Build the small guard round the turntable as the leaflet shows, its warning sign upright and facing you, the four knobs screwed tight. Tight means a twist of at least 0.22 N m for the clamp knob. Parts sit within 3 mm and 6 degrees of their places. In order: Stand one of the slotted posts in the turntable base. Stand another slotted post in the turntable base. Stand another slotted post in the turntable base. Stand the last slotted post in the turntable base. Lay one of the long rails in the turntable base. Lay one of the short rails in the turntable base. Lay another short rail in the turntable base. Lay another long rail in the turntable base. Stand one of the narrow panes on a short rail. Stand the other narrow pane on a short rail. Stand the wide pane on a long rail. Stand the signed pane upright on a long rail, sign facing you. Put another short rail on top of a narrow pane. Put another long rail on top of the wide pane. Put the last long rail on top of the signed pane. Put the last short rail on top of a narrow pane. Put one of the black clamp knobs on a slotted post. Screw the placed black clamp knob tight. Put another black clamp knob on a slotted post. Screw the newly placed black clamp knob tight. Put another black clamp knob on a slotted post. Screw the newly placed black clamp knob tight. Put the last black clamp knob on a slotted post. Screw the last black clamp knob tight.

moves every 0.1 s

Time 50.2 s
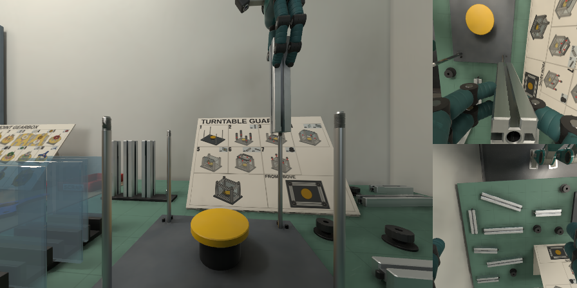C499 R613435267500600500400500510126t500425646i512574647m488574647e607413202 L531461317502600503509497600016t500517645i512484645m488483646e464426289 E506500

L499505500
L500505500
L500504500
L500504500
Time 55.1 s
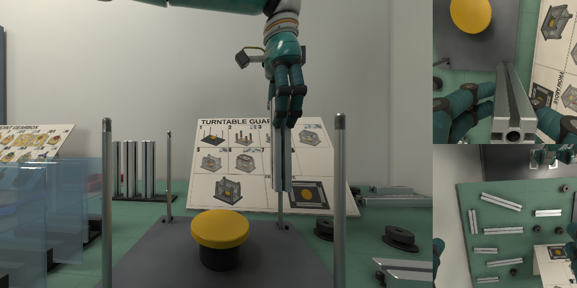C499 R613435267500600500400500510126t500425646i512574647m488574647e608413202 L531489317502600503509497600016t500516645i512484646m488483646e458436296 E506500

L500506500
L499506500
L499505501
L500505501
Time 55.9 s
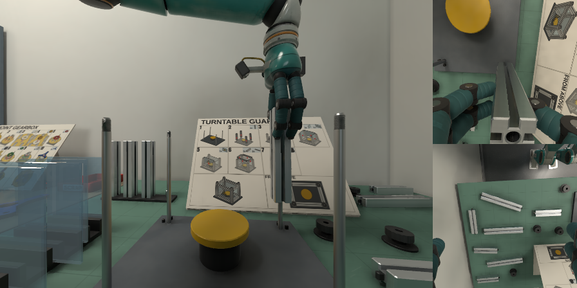C499 R613435267500600500400500510126t500425646i512574647m488574647e608413202 L531493317502600503509497600016t500516644i512483646m488483646e457438297 E506500

L499506501
L499506501
L499506501
L499506501
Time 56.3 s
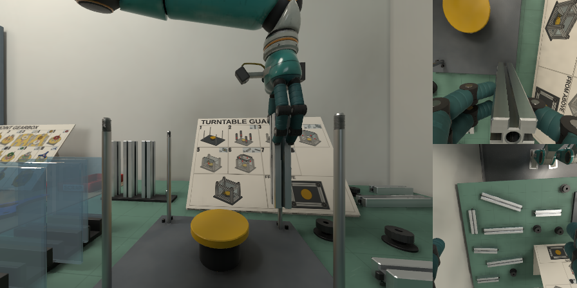C499 R613435267500600500400500510126t500425646i512574647m488574647e608413202 L531496317502600503509497600016t500516644i512483646m488483646e457439298 E506500

L499506501
L499505501
L499505501
L500506501
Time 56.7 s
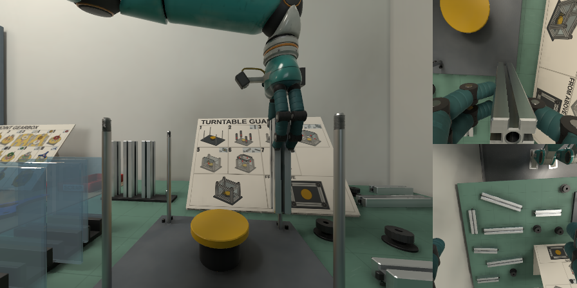C499 R613435267500600500400500510126t500425646i512574647m488574647e608413202 L531498317502600503509497600016t500516644i512483646m488483646e457440298 E506500

L500506501
L500506501
L500505501
L500505501
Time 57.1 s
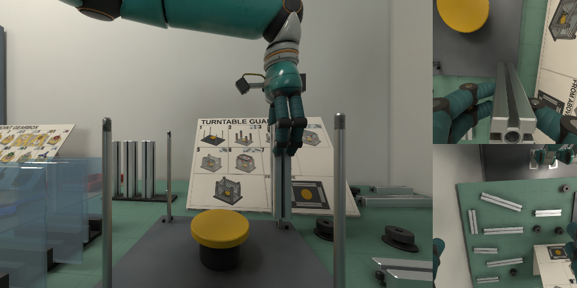C499 R613435267500600500400500510126t500425646i512574647m488574647e608413202 L531501317501600503509497600016t500516644i512483646m488483646e457441299 E506500

L500505501
L500506501
L500506501
L500506501
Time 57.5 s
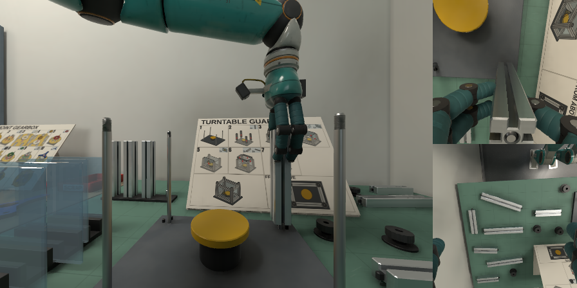C499 R613435267500600500400500510126t500425646i512574647m488574647e608413202 L531504317501600503509497600016t500516644i512483646m488483646e457442299 E506500

L500506501
L500506501
L500505501
L500505501
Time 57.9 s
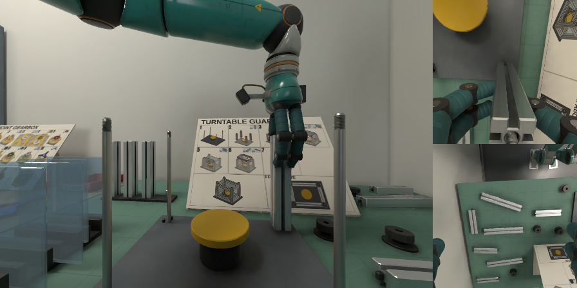C499 R613435267500600500400500510126t500425646i512574647m488574647e608413202 L531506317501600503509497600016t500516644i512483646m488483646e457444300 E506500

L500506501
L500506501
L500500500
hold
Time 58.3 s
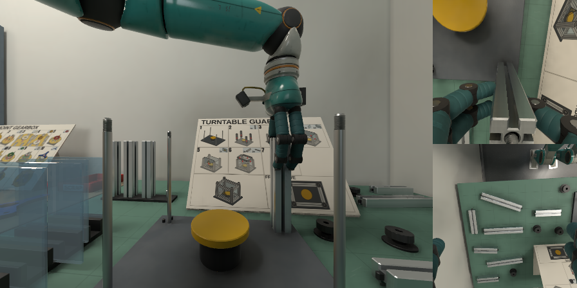C500 R611439267500600500400500510126t500425646i512574647m488574647e606417202 L529511317501600503509497600016t500516644i512483646m488483646e456448300 E506500

L500500501
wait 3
Lt500481491i500514495m500515495
Lt500493497i500506498m500506498
Lt500501500i500499500m500499500
Lt500502500i500498500m500498500
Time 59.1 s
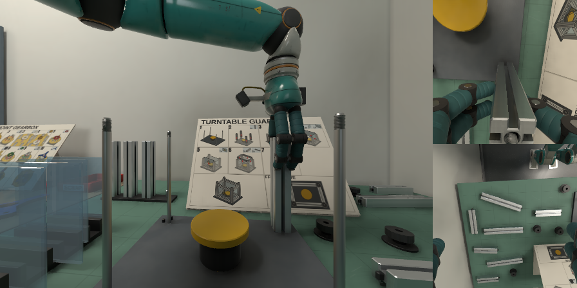C499 R613435267500600500400500510126t500425646i512574647m488574647e608413202 L531507317501600502509497600019t500517644i512481646m488481646e457444300 E506500

Lt500503500i500497500m500497500
Lt500505500i500496500m500496500
Lt500515501i500489500m500489500
Lt500524501i500485501m500485501
Lt500527501
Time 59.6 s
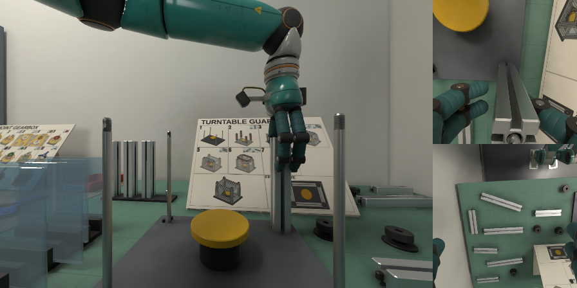C499 R613435266500600500400500510126t500425646i512574647m488574647e608413202 L531507316501600502509498600033t500522643i512472646m488472646e457444300 E506500

Lt500528501
Lt500527501
Lt500527501i500498500
Lt500527501
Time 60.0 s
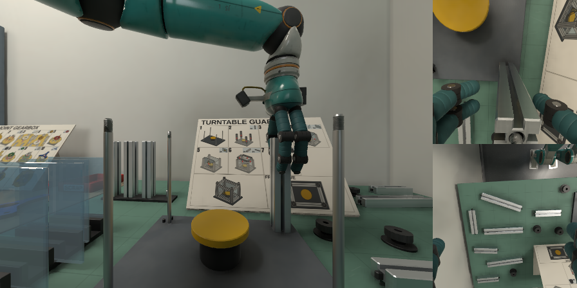C499 R613435267500600500400500510126t500425646i512574647m488574647e608413202 L531507317502600503509497600063t500545645i512465647m488465647e457444300 E506500

Lt500498501m500499500
Lt500487501
Lt500485501
Lt500491500
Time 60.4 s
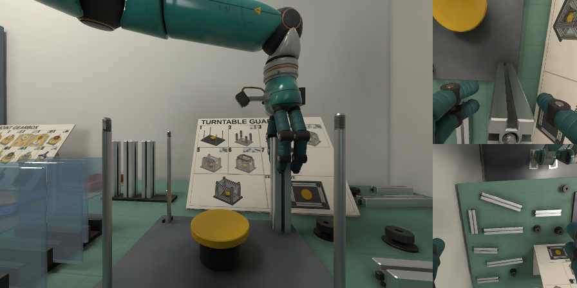C499 R613435267500600500400500510126t500425646i512574647m488574647e608413202 L531507317502600503509497600060t500541646i512464647m488464647e457444300 E506500

hold
hold
L500495500
L500489500
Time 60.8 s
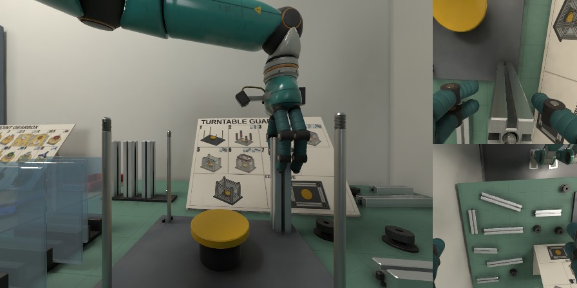C499 R613435267500600500400500510126t500425646i512574647m488574647e608413202 L531507317501600503509497600056t500538646i512464647m488464647e457444300 E506500

L499482500
L499477500499500501500
L500471500
L500467500499501501500
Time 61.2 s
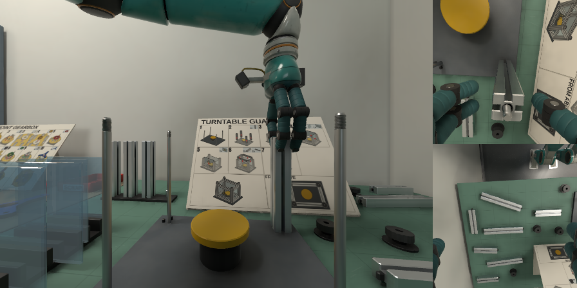C500 R611439267500600500400500510126t500425646i512574647m488574647e606417202 L529502317501600502509498600056t500538646i512464647m488464647e456443298 E506500

L496467502
L490469505499500500500
L478480512499500500500
L467492518
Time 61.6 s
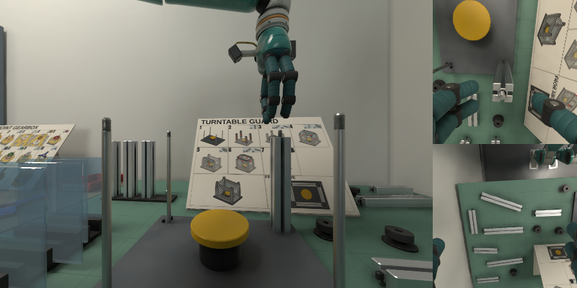C499 R613435267500600500400500510126t500425646i512574647m488574647e608413202 L526484320501600501510499600056t500538646i512464647m488464647e455435296 E506500

L461498521
L460499521
L460500521
L460500521
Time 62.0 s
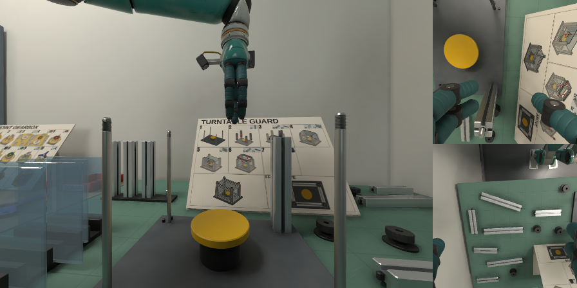C500 R611439267500600500400500510126t500425646i512574647m488574647e606417202 L507487329501600500510500600056t500538646i512464647m488464647e439440298 E506500

L460500522
L461501522
L460501522
L460500522
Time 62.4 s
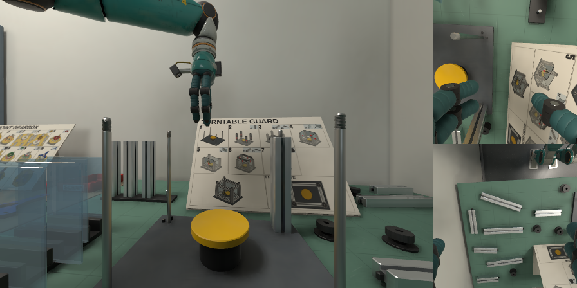C499 R613435267500600500400500510126t500425646i512574647m488574647e608413202 L491483339501600500510500600056t500538646i512464647m488464647e429438298 E506500

L460500522
L461500522e484501497
L461500521
L461499520
